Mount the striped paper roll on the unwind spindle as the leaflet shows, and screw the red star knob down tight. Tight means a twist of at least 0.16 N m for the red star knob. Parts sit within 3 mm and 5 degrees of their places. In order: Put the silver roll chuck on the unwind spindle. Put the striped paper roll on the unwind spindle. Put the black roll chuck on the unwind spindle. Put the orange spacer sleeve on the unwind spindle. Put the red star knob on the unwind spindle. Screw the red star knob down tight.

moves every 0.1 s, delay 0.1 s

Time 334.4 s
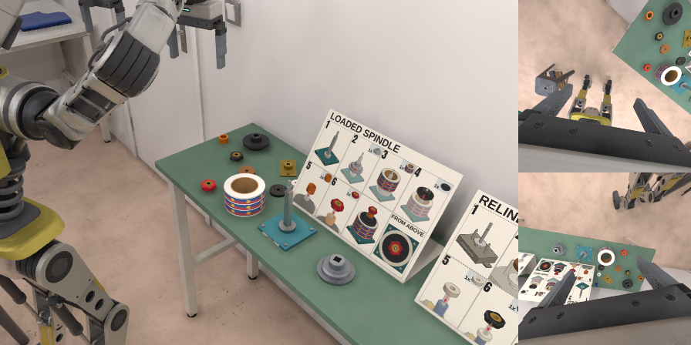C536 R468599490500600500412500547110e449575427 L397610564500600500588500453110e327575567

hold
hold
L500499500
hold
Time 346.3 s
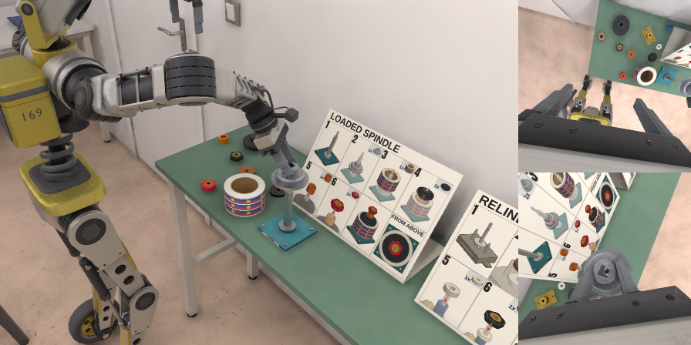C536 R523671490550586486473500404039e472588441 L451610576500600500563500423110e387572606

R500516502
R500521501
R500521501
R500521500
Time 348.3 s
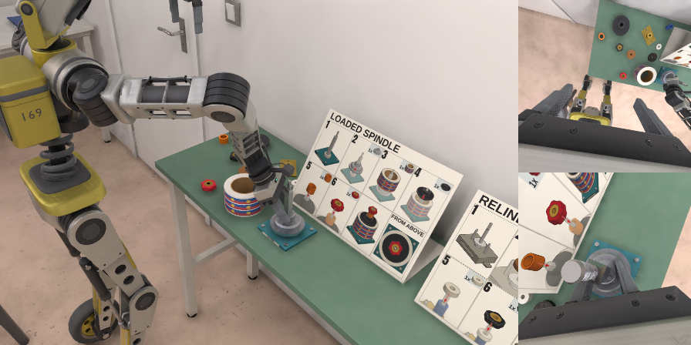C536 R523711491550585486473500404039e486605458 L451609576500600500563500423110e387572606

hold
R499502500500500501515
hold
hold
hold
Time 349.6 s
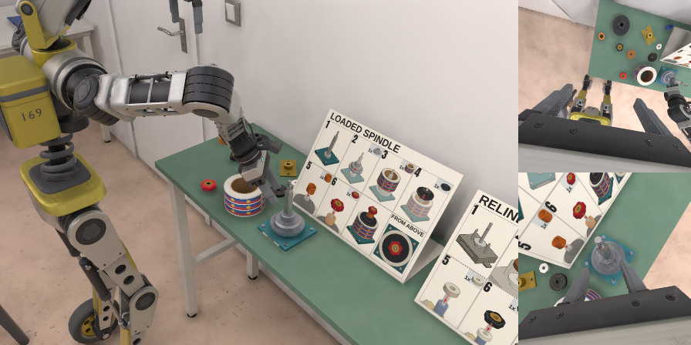C536 R510693495551586498495500400050e478596445 L451610576500600500563500423110e388572606

R472492523500481501500
R481498528500481501500
R490503527500481501500e506500512
R495507520500482501500
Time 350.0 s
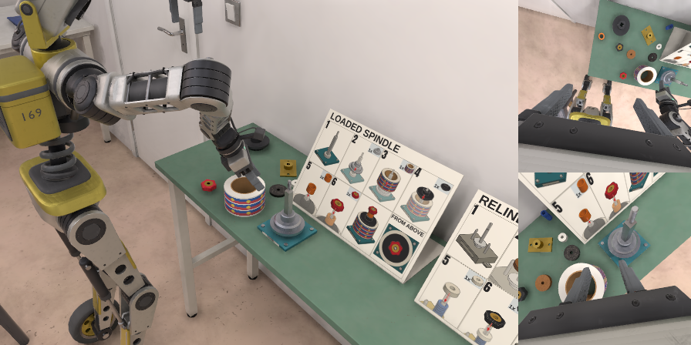C536 R502691505549586510521500402050e478593447 L451610576500600500563500423110e387572606

R498508514500482500500
R498509510500481500500
R497509507500483500500
R497508504500487500500
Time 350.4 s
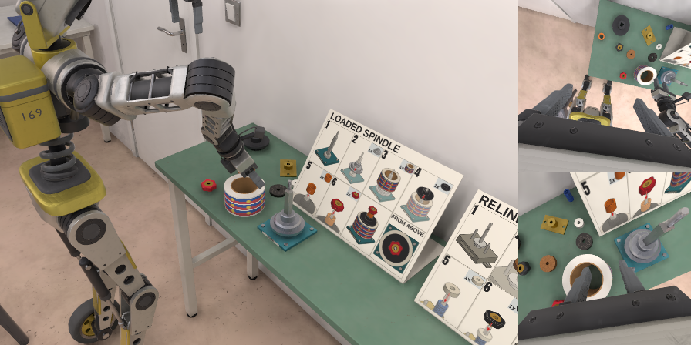C536 R500695511544587523547500412050e479594449 L451610576500600500563500423110e387572606

R498508502500491500500
R500510501
R500509500
hold
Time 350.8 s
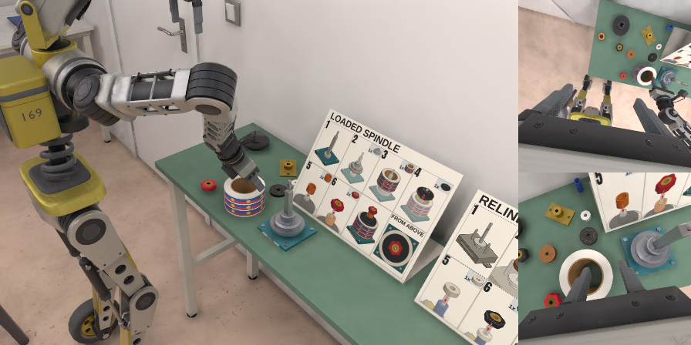C536 R500699511542587528556499417050e480596449 L451610576500600500563500423110e387572606

R500501500
hold
hold
R501507500
R500515501500500501500
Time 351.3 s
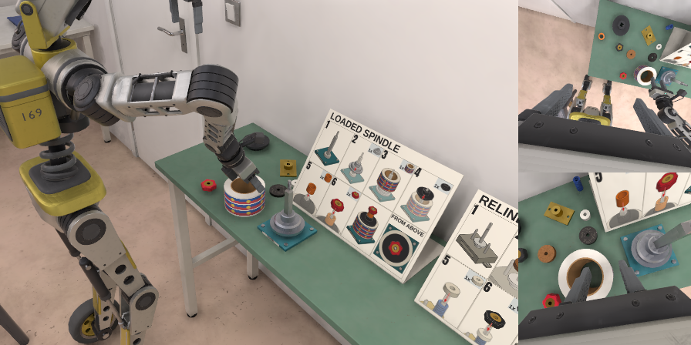C536 R500700511542587528556500417050e480597449 L451610576500600500563500423110e387572606

R500520501
R500520500
R499517499
R499513499
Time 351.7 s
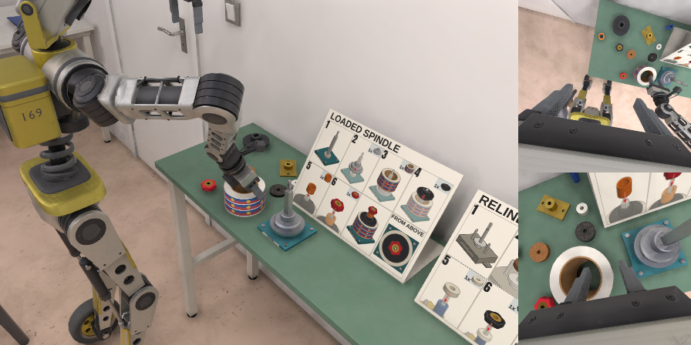C536 R500707512541587528556500417050e483603451 L451610576500600500563500423110e387572606

R499510500
R500508501
R500505501
hold
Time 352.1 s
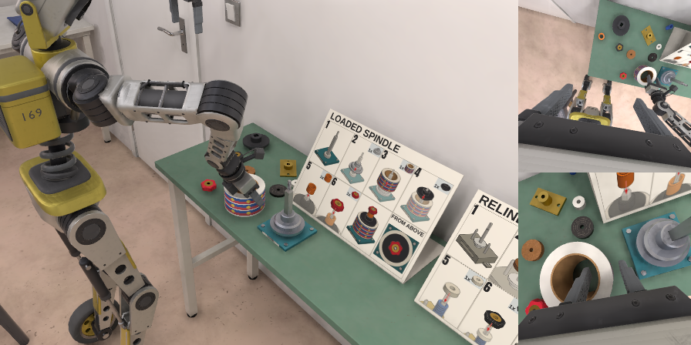C536 R500712512541587528556500417050e484608453 L451610576500600500563500423110e387572606

hold
R500499500501500500460
R500500500500500500460
R500500500500500500463
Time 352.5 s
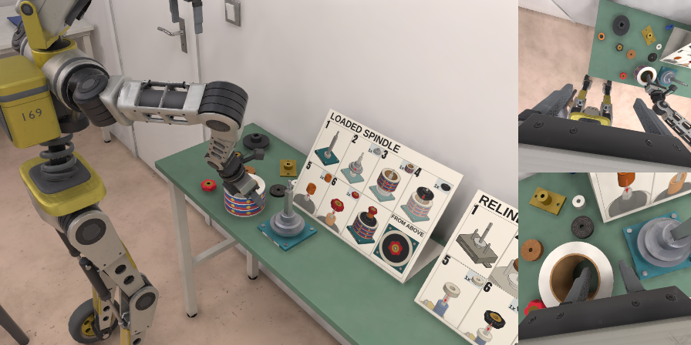C536 R500712512541587528556501417025e484608453 L451610576500600500563500423110e387572606

hold
R500498500
R500488499
R501476500
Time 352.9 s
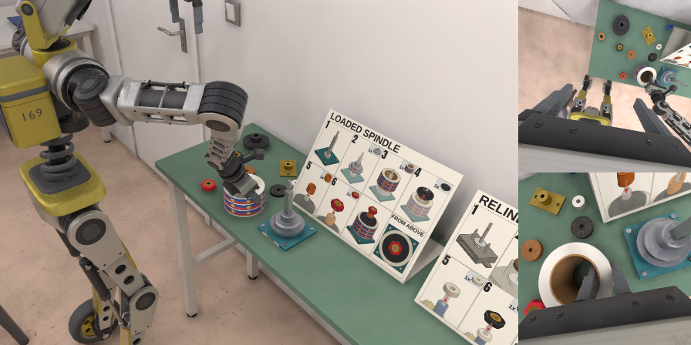C536 R500711511541587528556500417025e484606452 L451610576500600500563500423110e387572606

R501471500
R500472500
R499482500
hold
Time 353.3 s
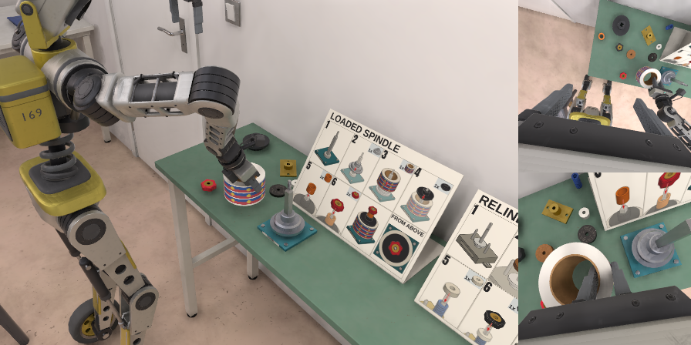C536 R500700511541587528556500417025e481599450 L451610576500600500563500423110e387572606

hold
hold
hold
hold
R502487499501505500500
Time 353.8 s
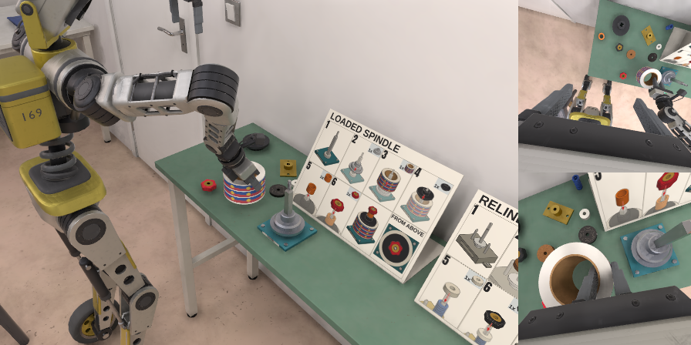C536 R500700511541587528556500417025e481597450 L451610576500600500563500423110e387572606

R503474498501510500500
R504462495501515500500
R504457491500518500500
R505456488500519500500
